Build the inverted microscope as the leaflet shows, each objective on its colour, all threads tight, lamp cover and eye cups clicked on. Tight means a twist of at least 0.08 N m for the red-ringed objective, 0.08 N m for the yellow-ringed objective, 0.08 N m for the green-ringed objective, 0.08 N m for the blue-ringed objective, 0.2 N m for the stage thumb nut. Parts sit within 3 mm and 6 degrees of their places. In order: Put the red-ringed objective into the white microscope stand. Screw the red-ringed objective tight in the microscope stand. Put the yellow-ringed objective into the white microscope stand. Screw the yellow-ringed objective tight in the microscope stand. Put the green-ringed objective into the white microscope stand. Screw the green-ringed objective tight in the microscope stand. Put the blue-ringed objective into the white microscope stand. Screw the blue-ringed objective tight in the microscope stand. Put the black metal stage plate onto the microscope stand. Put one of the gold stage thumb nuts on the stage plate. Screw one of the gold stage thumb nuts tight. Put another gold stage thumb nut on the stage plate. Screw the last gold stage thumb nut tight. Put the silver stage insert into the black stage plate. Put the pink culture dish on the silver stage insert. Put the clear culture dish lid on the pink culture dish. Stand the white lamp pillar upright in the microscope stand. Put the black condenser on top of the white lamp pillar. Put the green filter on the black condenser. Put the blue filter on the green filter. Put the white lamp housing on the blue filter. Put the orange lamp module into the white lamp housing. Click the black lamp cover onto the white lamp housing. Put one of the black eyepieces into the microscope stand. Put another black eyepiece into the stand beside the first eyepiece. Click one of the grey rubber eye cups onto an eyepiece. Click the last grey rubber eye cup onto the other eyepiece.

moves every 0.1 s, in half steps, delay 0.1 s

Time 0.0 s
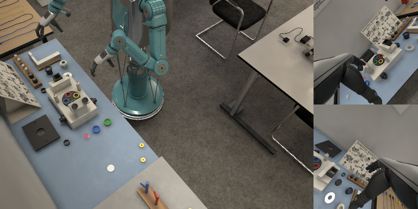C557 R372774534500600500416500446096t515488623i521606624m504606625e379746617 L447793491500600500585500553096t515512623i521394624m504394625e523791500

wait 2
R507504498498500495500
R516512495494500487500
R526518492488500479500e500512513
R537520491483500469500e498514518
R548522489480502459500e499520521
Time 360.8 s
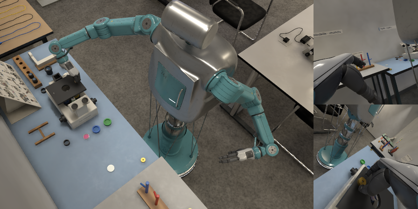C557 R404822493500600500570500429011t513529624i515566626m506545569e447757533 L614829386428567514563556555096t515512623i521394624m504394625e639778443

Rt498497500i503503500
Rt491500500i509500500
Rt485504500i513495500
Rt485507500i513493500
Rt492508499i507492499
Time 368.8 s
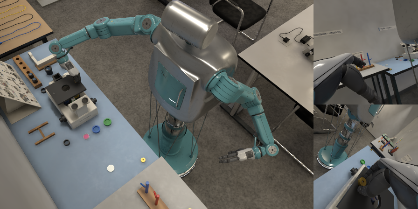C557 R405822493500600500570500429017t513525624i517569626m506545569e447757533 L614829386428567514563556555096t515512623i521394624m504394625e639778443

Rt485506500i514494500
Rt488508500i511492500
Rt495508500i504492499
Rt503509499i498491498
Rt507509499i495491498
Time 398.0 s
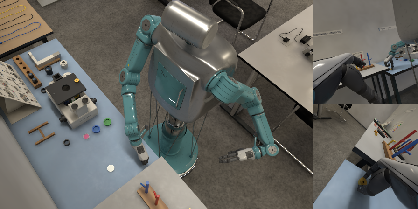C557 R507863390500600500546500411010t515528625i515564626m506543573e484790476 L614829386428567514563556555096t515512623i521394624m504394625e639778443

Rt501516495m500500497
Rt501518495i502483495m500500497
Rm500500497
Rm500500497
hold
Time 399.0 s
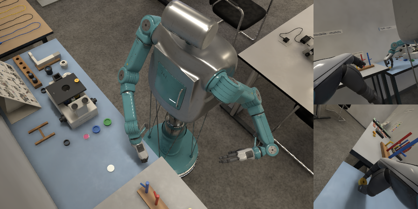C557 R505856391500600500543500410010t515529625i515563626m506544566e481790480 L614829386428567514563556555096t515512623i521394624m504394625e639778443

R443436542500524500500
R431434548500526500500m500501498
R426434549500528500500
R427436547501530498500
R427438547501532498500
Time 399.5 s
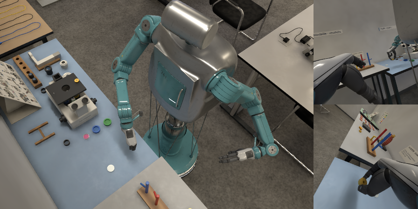C557 R490840402500600499522499403010t515529625i515563626m506545563e472790495 L614829386427567514563556555096t515512623i521394624m504394625e639778443

R425440546502532501500
R424442550502532501500
R422442549502534501500
R422442547500534500500e471474547
R422444549500534500500
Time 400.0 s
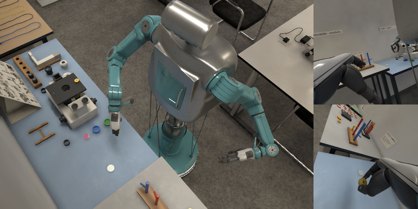C557 R469824415500600500492500400010t515529625i515563626m506545562e465786509 L614829386427567514563556555096t515512623i521394624m504394625e639778443

R421446551500534500500
R421450553502536501500
R417450550502536501500
R416452547500536500500
R414454549500536500500
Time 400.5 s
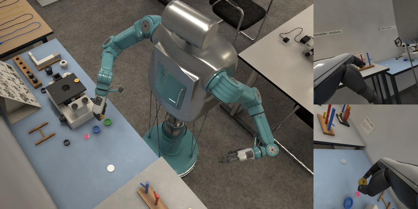C557 R446809430500600500457500410010t515529625i515563626m506545562e458777523 L614829386428567514563556555096t515512623i521394624m504394625e639778443

R413458551502536501500
R410466552502536501500
R409472551500536500500
R409476551500534500500
R407482551500534500500
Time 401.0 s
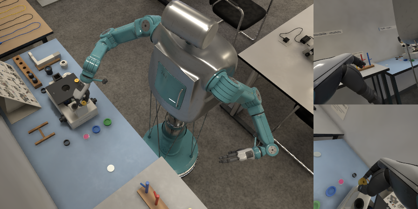C557 R422800443501600500430500428010t515529625i515563626m506545562e454770530 L614829386428567514563556555096t515512623i521394624m504394625e639778443

R404490552502534501500
R404502552501534503500
R404512552499532502500
R406524552500530500500
R410534554502530501500
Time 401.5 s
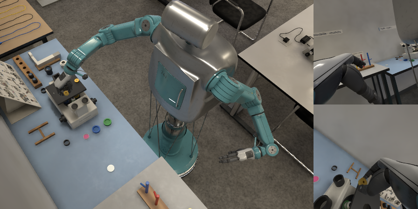C557 R399801456501600500414500450010t515529625i515563626m506545562e453768532 L614829386428567514563556555096t515512623i521394624m504394625e639778443

R417544550501530503500
R423550546499526502500
R435550537499522502500
R452546528501518503500
R473534516501512503500
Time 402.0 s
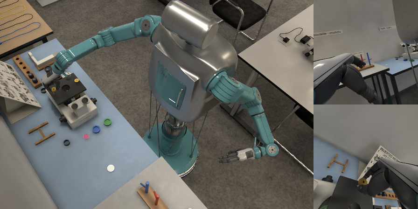C557 R378814469501600500404501473010t515529625i515563626m506545562e452769528 L614829386428567514563556555096t515512623i521394624m504394625e639778443

R489516507
Rt503517495
hold
hold
hold
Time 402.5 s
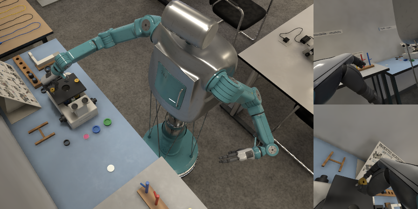C557 R376816470500600500403500475010t515529625i515563626m506545562e452770527 L614829386428567514563556555096t515512623i521394624m504394625e639778443

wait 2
R501502498
R501506498
R501510498
R500510500
R500510500
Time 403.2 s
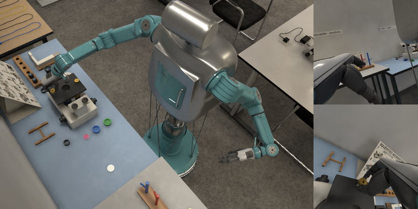C557 R376818469500600500403500475010t515529625i515563626m506545562e453770527 L614829386428567514563556555096t515512623i521394624m504394625e639778443

R501510498
R501510498499500502500
R500508500
R502506501
R500506500
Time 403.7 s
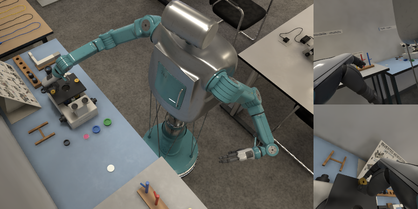C557 R376820469499600500403499475010t515529625i515563626m506545562e453771526 L614829386428567514563556555096t515512623i521394624m504394625e639778443

R501506498
R500508500
R501508498
R501506498
R501504498
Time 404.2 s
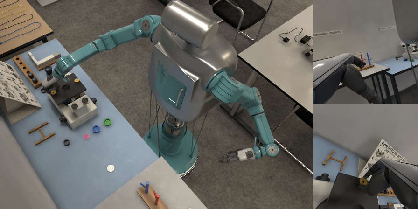C557 R376822469499600500403499475010t515529625i515563626m506545562e454772526 L614829386428567514563556555096t515512623i521394624m504394625e639778443

R501506498
R501506498
R500500500
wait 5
Rt500508498i501492498
Rt500502499i500498499m500500501
Rt500496500i500504500m500500502
Rt498496500i502504500m500500503
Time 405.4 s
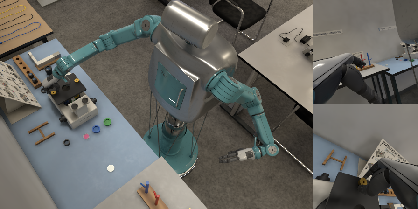C557 R376822469499600500403499475011t515528624i515564626m506545563e454772526 L614829386428567514563556555096t515512623i521394624m504394625e639778443

Rt493498500i507502500m500500503
Rt487502500i512498500
Rt486506500i514494500m500500502
Rt490508500i509493500
Rt498509500i502492499m500500502
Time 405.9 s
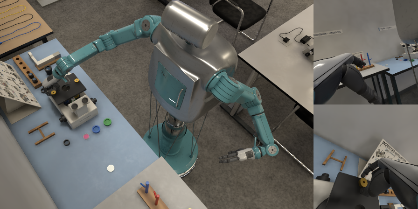C557 R376822469499600500403499475011t501528625i529564626m506545567e454772526 L614829386428567514563556555096t515512623i521394624m504394625e639778443

Rt504510500i496491499
Rt508509499i495491498
Rt508505500i496494499
Ri496495498
Rt508504499i495495498
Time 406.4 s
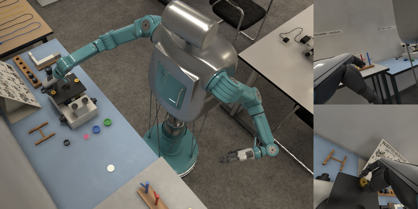C557 R376822469499600500403499475002t502534625i528558626m506545568e454772526 L614829386428567514563556555096t515512623i521394624m504394625e639778443

Rt509504499i494496498m500500501
Rt510505499i494496498
Rt511505499i494495498
Rt511507498i494494497
Rt510508498i495493498
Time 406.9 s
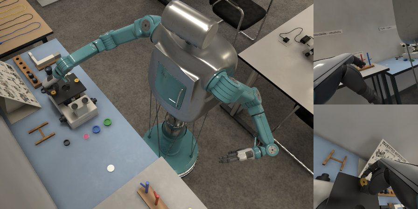C557 R376822469499600500403499475009t507529625i520562626m506545569e454772526 L614829386428567514563556555096t515512623i521394624m504394625e639778443

Rt509509498
Rt504500500i498501500
Rt503497499i499504499
Rt501496499i500504499
Rt496498499i505502499
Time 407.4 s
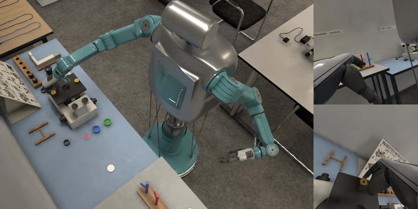C557 R376822469499600500403499475014t515526625i515566626m506545569e454772526 L614829386428567514563556555096t515512623i521394624m504394625e639778443

Rt489501500i510499500
Rt485506500i513495500
Rt487507500i511493500
Rt495508500i505492500
Rt503509500i499491499
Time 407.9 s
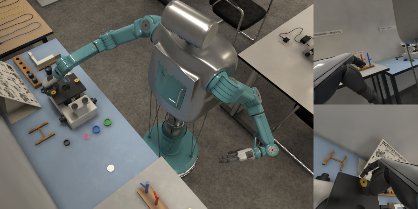C557 R376822469499600500403499475008t499530625i530562626m506545569e454772526 L614829386428567514563556555096t515512623i521394624m504394625e639778443

Rt507510500i495491499
Rt508506500
hold
Rt508505499i496495498
Rt509504499i495495498
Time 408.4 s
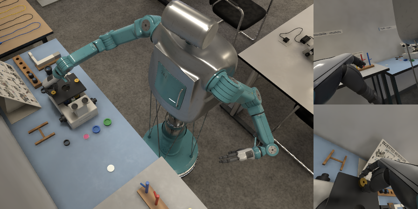C557 R376822469499600500403499475003t502533625i528558626m506545569e454772526 L614829386428567514563556555096t515512623i521394624m504394625e639778443

Rt510504499i494496498
Rt511505499i493496498
Rt511506498i493495497
Rt511507498i494494497
Rt510508498
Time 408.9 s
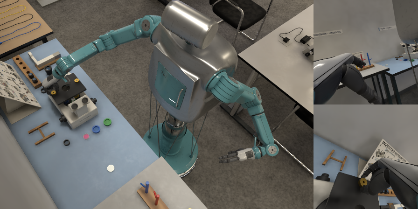C557 R376822469499600500403499475010t509529625i519563626m506545569e454772526 L614829386428567514563556555096t515512623i521394624m504394625e639778443

Rt505501500i497500500
Rt503498500i499502500
Rt501496500i499504500
Rt498497499i502503499
Rt492500500i508500500
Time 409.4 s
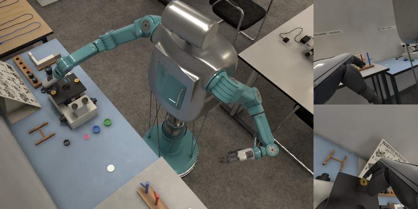C557 R376822469499600500403499475015t515525625i515567626m506545569e454772526 L614829386428567514563556555096t515512623i521394624m504394625e639778443

Rt487504500i513496500
Rt486507500i513493500
Rt492508500i508493500
Rt499509499i501492499
Rt506510499i496491498
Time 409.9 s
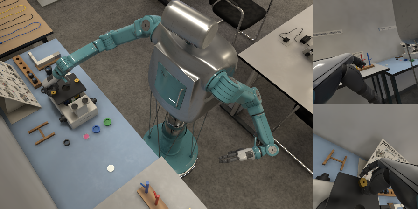C557 R376822469499600500403499475006t499531625i531561626m506545569e454772526 L614829386428567514563556555096t515512623i521394624m504394625e639778443

Rt507509499i494491498
Rt507505500i495494499
Rt508505500i496495499
Rt509504499i496495498
Rt510504499i495496498
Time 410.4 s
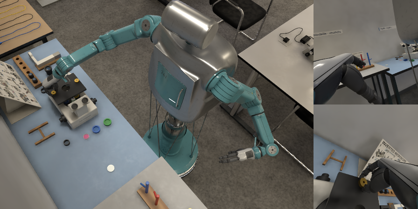C557 R376822469499600500403499475004t502533625i527559626m506545569e454772526 L614829386428567514563556555096t515512623i521394624m504394625e639778443

Rt511505498i494496497
Rt511506498i493495497
Rt511507498i494494497
Rt510508498i495493498
Ri497492498
